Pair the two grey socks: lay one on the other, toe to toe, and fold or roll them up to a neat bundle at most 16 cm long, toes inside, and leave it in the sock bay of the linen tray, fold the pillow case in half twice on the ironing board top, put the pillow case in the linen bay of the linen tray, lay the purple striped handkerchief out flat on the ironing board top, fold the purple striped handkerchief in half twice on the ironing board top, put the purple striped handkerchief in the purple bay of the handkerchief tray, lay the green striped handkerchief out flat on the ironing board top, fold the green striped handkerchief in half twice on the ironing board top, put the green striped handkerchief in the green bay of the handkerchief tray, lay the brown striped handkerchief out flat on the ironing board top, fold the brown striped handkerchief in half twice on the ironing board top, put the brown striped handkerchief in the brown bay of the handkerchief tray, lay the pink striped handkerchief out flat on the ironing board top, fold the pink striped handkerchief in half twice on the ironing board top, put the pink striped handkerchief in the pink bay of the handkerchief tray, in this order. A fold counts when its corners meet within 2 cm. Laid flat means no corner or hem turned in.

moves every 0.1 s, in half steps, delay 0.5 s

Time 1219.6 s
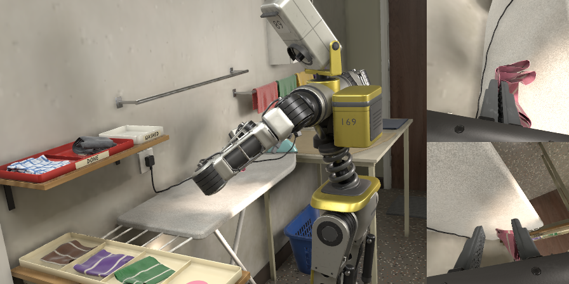C514 R542632725444571457561500421040e642572749 L507616689474551582544582463003e486606584

hold
hold
hold
hold
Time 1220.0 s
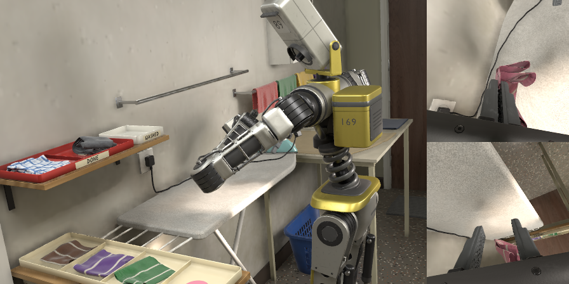C514 R542632725444571457561500421040e642572749 L503608689471548583557578474003e485605584

hold
hold
hold
hold
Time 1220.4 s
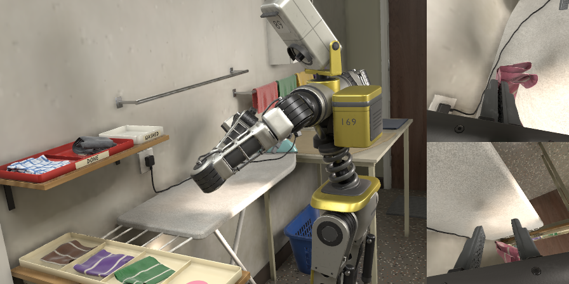C514 R542632725444571457561500421040e642572749 L503607689470548583558578476003e485605584

hold
hold
B500500501
B500500507
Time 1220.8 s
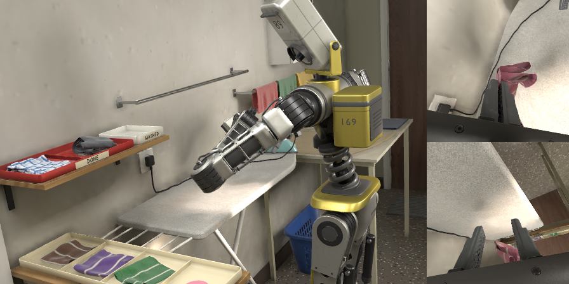C514 R542632725444571457561500421040e642572749 L503607689470548583558578476003e485605584

B500500517
B500500529
R498494499 L498494499 B500500540
B500500550
R498498499 B500500558
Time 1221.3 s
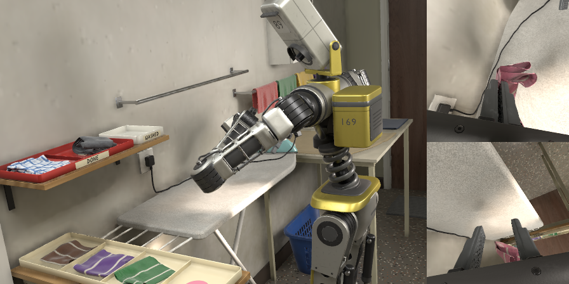C514 R542632725444571457561500421040e641572749 L503607688470548582558578476003e486605584

B500500565
B500500570
L501500498 B500500574
B500500576
